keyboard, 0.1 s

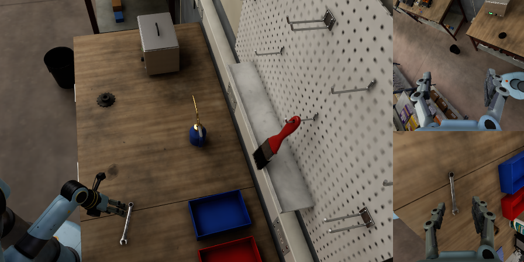R -258 1230 421, 42 90 5, 90 -42 -12, 59. L -949 529 841, 13 77 63, 64 42 -64, 104. Camera 1344, 3 84 54, 100 -4 0

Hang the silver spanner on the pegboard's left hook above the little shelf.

R> d3 f9 w1 j3 x6
